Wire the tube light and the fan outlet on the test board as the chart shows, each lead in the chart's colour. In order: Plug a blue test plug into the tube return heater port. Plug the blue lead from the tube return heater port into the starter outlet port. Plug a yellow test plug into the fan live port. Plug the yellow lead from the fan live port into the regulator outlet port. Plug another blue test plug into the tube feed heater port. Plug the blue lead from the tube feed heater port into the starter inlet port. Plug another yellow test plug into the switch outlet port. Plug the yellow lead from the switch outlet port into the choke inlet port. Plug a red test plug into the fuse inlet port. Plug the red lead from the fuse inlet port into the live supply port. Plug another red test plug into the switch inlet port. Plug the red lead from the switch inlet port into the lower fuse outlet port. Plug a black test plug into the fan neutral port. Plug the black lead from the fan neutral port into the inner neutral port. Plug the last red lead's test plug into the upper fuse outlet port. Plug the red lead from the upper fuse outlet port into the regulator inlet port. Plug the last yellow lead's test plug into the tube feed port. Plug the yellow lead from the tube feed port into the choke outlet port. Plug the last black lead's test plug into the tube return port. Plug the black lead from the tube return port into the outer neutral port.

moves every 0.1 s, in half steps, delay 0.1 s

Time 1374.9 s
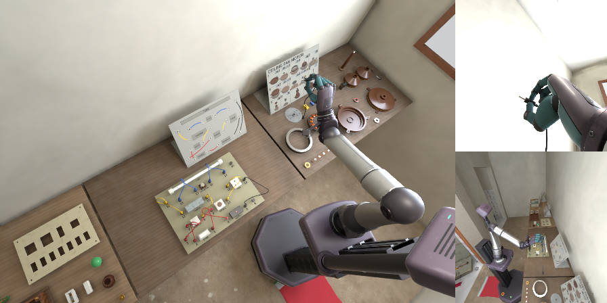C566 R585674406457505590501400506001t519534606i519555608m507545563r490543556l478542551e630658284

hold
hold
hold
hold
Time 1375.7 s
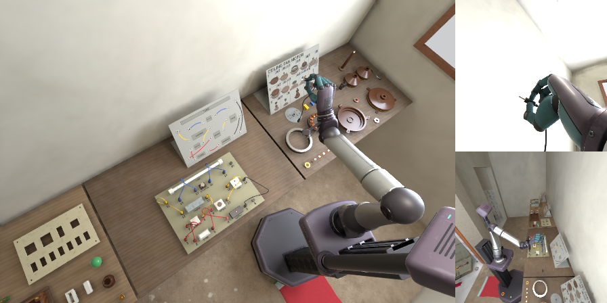C566 R585674406457505590501400506001t519534606i519555608m507545563r490543556l478542551e630658284

hold
hold
hold
hold
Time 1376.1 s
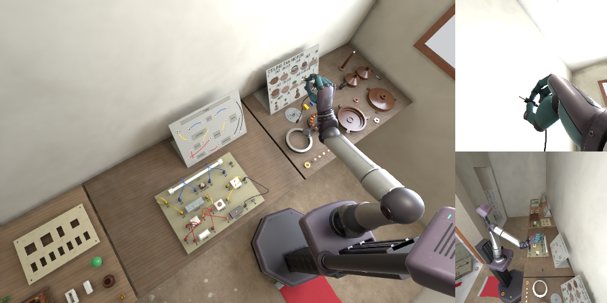C566 R585674406457505590501400506001t519534606i519555608m507545563r490543556l478542551e630658284

hold
hold
hold
hold
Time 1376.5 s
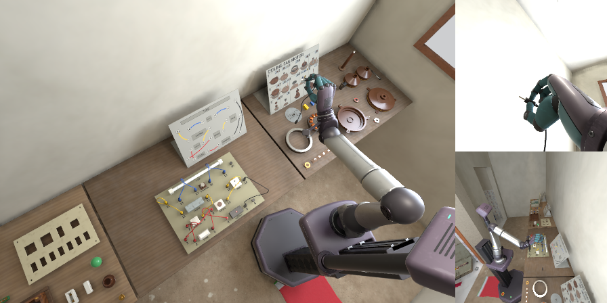C566 R585674406457505590501400506001t519534606i519555608m507545563r490543556l478542551e630658284

hold
hold
hold
hold
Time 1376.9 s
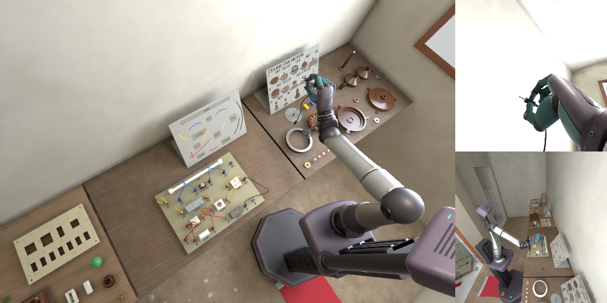C566 R585674406457505590501400506001t519534606i519555608m507545563r490543556l478542551e630658284

hold
hold
hold
hold
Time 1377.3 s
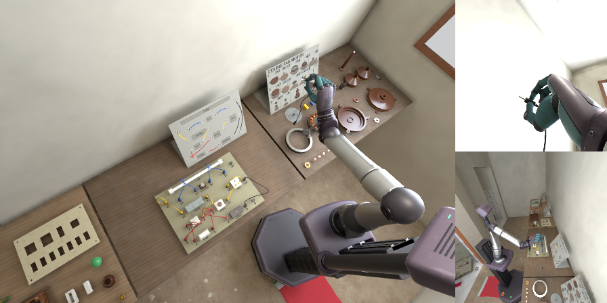C566 R585674406457505590501400506001t519534606i519555608m507545563r490543556l478542551e630658284

hold
hold
hold
hold
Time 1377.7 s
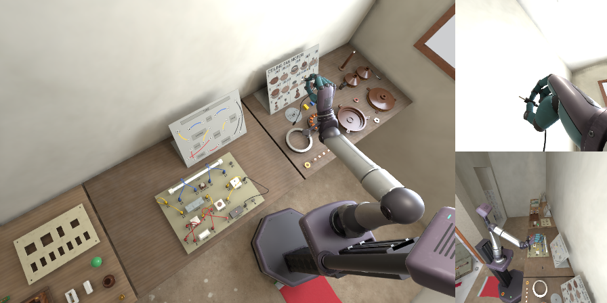C566 R585674406457505590501400506001t519534606i519555608m507545563r490543556l478542551e630658284

hold
hold
hold
hold
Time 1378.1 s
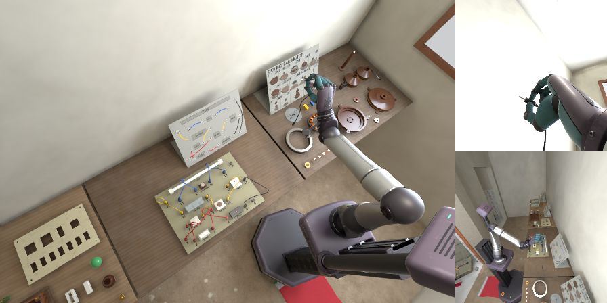C566 R585674406457505590501400506001t519534606i519555608m507545563r490543556l478542551e630658284

hold
hold
hold
hold
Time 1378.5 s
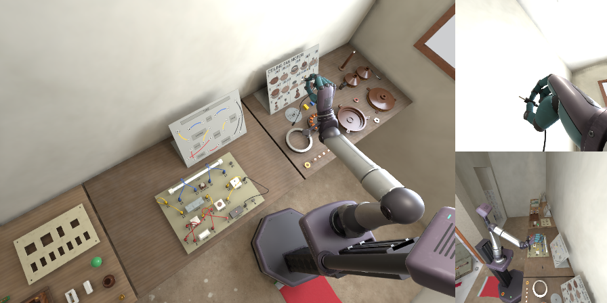C566 R585674406457505590501400506001t519534606i519555608m507545563r490543556l478542551e630658284

hold
R506512499499498498500
R508526499498496496500
R510550498496492491500
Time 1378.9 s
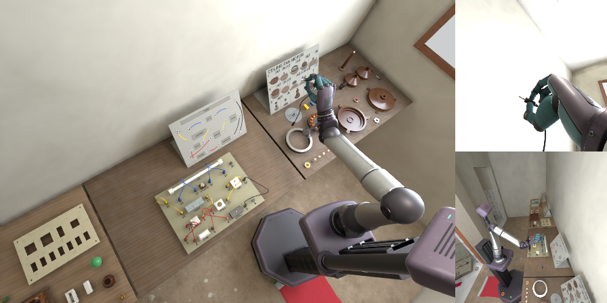C566 R585675406457506590501400506001t519534606i519555608m507545563r490543556l478542551e629659285

R512568497495490489500
R515582496496488485500
R517592493495486483500
R518598490496486480500e436522534
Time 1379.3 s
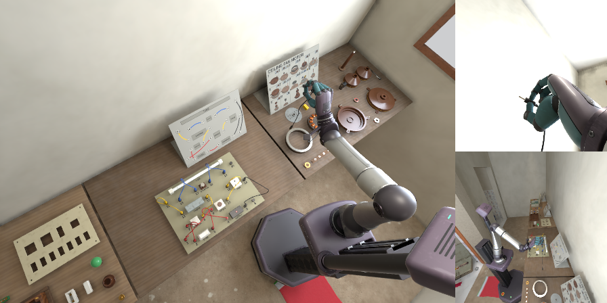C566 R587687405452511587493401508001t519534606i519555608m507545563r490543556l478542551e623660288

R518600486495484478500
R521598478495486478500
R524594470497486477500
R527590462498486479500t500507497i501494496e456526539
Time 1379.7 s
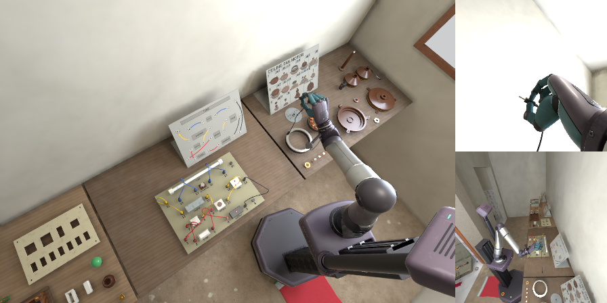C566 R589703402447519583481402510001t519534606i519555608m507545563r490543556l478542551e613664294

R528588460499486477500
R524592464501484476500t500509496i501493495
R514596472502482473500t500510495i501492495
R501600482503478471500t500511494i501490494e431562577
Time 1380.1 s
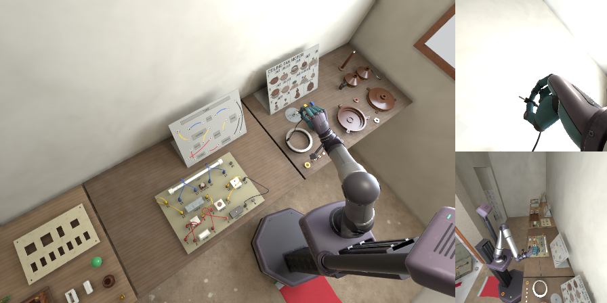C566 R593719396444526578467406508001t519534606i519555608m507545563r490543556l478542551e605670303

R486598488506476467500t501513493i502489493
R473594492509474466500t501514492i502488492
R465588493512474467500t500510495i501491495
R455582496514474468500t500506497i501495497
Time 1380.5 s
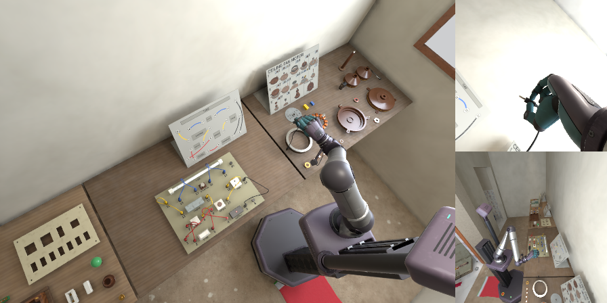C566 R590736394440535572449414499001t519535606i519555608m507545563r490543556l478542551e594682314

R445574499515474470500e458558533
R433564505518474471500e469544524
R425556513518474471500
R418550518519474472500
